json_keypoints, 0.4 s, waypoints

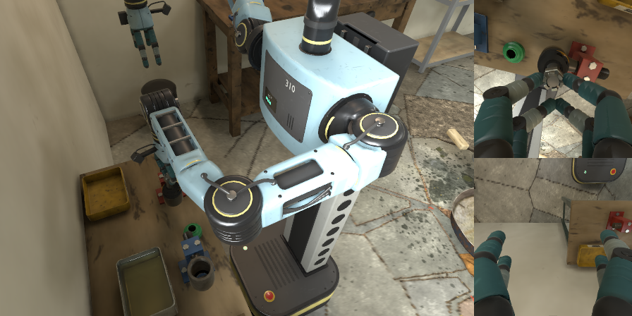R 352 -408 334, 0 0 -100, 0 100 0, 112, tips 19 -66 131, 19 66 131, -19 66 131, -19 -66 131. L 393 -62 157, -1 1 -100, 23 -97 -1, 19, tips 19 18 130, 19 -18 130, -19 -2 128, -19 9 129. Base. Camera 457 494 778, -28 -63 -72, -91 41 0
{"right": {"points": [352.7, -408.1, 453.8, 352.4, -473.8, 333.7, 352.4, -342.1, 333.9], "thumb": [18.6, -65.8, 131.2], "index": [18.6, 65.7, 131.2], "middle": [-18.6, 65.7, 131.2], "ring": [-18.6, -65.7, 131.2]}, "left": {"points": [393.3, -63.0, 276.8, 397.1, -81.1, 156.6, 388.0, -43.3, 156.9], "thumb": [18.5, 17.6, 129.8], "index": [18.6, -17.6, 130.5], "middle": [-18.6, -1.9, 128.3], "ring": [-18.6, 8.8, 128.8]}, "base": [0.0, 0.0, 0.000]}

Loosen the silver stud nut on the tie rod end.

{"right": {"points": [352.4, -407.8, 453.9, 352.3, -473.5, 333.8, 352.3, -341.8, 333.9]}, "left": {"points": [396.6, -70.9, 277.3, 404.0, -79.4, 157.2, 387.9, -61.6, 157.3], "thumb": [18.7, 5.4, 125.2], "index": [18.6, 3.4, 121.2], "middle": [-18.6, 13.4, 119.6], "ring": [-18.6, -7.6, 120.4]}}
